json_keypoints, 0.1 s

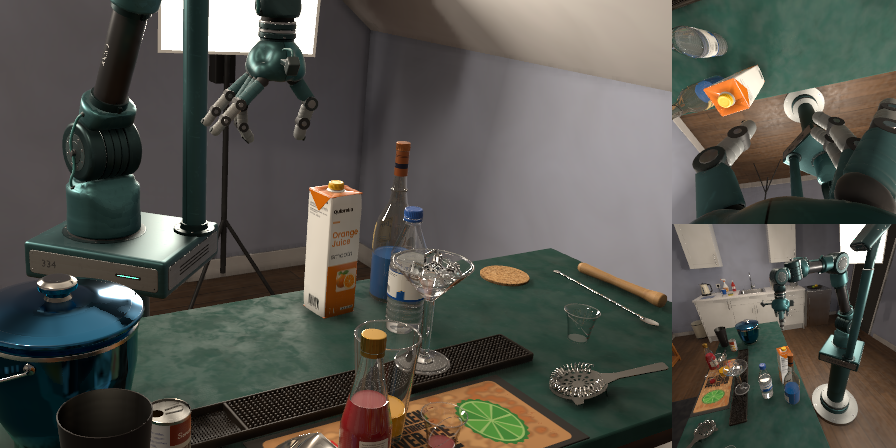R 290 464 328, 0 0 -100, 56 -83 0, 69, tips 0 -45 144, 35 103 129, 12 43 147, -12 43 146, -35 102 129. Camera 1551 873 612, -92 -22 -31, -25 97 6
{"arm": {"points": [289.6, 463.2, 447.9, 265.1, 500.7, 328.0, 314.7, 426.5, 327.9], "thumb": [0.0, -44.7, 144.1], "index": [34.5, 102.6, 129.1], "middle": [11.5, 42.7, 146.5], "ring": [-11.5, 42.6, 146.4], "little": [-34.5, 102.5, 129.0]}}

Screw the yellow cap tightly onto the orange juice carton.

{"done": true}
